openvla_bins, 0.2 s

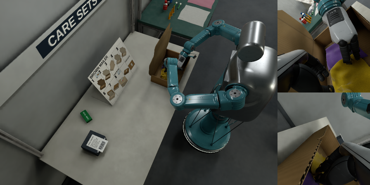R 292 -177 1515, -37 55 75, -42 62 -66, 0, tips 13 36 125, 22 50 125, 1 52 126. L 207 -184 1455, -15 52 84, -3 85 -53, 21, tips 15 -28 124, 21 -65 125, 4 -64 125. Base. Camera 1228, 0 -52 -85

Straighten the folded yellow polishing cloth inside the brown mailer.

128 128 128 128 128 128 0 128 128 128 128 128 128 128 128 128 128 140 122 125 110 88 39 128 127 128 128 129 128 128 130 128 128 128 128
